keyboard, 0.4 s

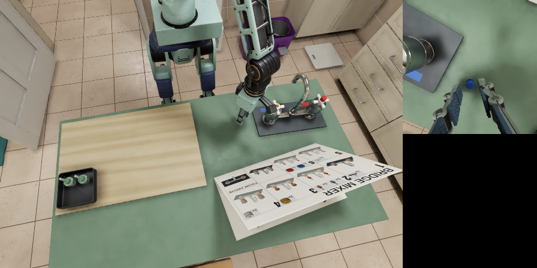R 166 711 379, 1 100 0, -59 0 -81, 32. Base. Camera 1639, 1 92 40, 100 -1 0

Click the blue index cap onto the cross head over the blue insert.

> a1 f11
